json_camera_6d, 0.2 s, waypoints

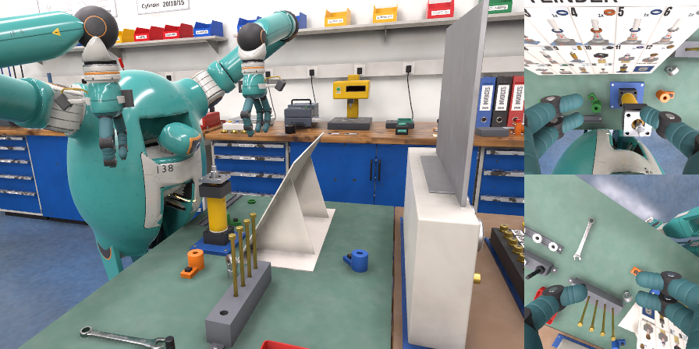R -273 -21 690, 4 96 26, -25 -25 94, 48, tips 0 -33 130, 12 32 131, -12 32 131. L -15 -115 985, 5 97 24, -37 24 -90, 60, tips 0 39 138, 12 -38 139, -12 -38 139. Base. Camera 457, -4 -96 -26
{"right": {"position": [-0.273, -0.021, 0.690], "rotation": [-0.968, 0.099, -0.229, -0.247, -0.248, 0.937], "gripper": 0.048, "thumb": [0.000, -0.033, 0.130], "index": [0.012, 0.032, 0.131], "middle": [-0.012, 0.032, 0.131]}, "left": {"position": [-0.015, -0.115, 0.985], "rotation": [0.929, 0.047, -0.368, -0.368, 0.244, -0.897], "gripper": 0.060, "thumb": [0.000, 0.039, 0.138], "index": [0.012, -0.038, 0.139], "middle": [-0.012, -0.038, 0.139]}, "base": [0.000, 0.000, 0.000]}

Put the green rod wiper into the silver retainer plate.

{"right": {"position": [-0.273, -0.022, 0.690], "rotation": [-0.968, 0.099, -0.229, -0.247, -0.245, 0.938], "gripper": 0.048, "thumb": [0.000, -0.033, 0.130], "index": [0.012, 0.032, 0.131], "middle": [-0.012, 0.032, 0.131]}, "left": {"position": [0.024, -0.130, 1.019], "rotation": [0.924, 0.052, -0.380, -0.380, 0.251, -0.890], "gripper": 0.060, "thumb": [0.000, 0.039, 0.138], "index": [0.012, -0.038, 0.139], "middle": [-0.012, -0.038, 0.139]}, "base": [0.000, 0.000, 0.000]}
